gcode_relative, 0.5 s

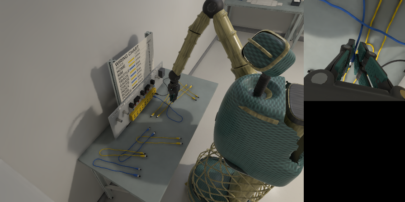R 555 -194 77, 0 0 -100, 98 -19 0, 10. Base. Camera 192 824 1109, 35 -63 -70, -90 -44 -5

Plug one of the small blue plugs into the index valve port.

G91 G1 X21.4 Y-4.5 Z49.5 A0.4 B-0.4 C35.3 S0.2
